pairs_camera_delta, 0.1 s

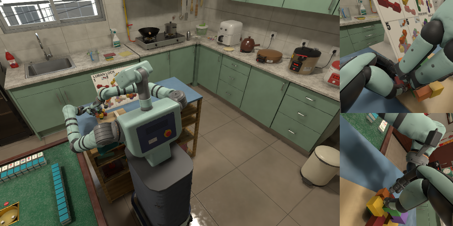R -538 -3 1361, -3 61 79, -99 11 -12, 24, tips 16 22 104, 13 59 105, 3 58 106. L -567 8 1417, 70 51 49, 10 61 -79, 16, tips 13 -24 104, 20 -51 105, 4 -52 105. Base. Camera 927, -1 -78 -62

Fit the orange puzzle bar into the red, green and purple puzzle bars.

R: position x=-1 y=-6 z=-4 rotation rx=-3.5 ry=+3.9 rz=+2.4 grip=+8 thumb thumb_x=-2 thumb_y=-4 thumb_z=+0 index index_x=+4 index_y=+3 index_z=+0 middle middle_x=+0 middle_y=+5 middle_z=-1 | L: position x=+0 y=+0 z=+0 grip=-14 thumb thumb_x=+5 thumb_y=-32 thumb_z=-15 index index_x=-3 index_y=+22 index_z=-11 middle middle_x=-1 middle_y=+10 middle_z=-4 | base forward=+0 left=+0 turn_left=+0.0
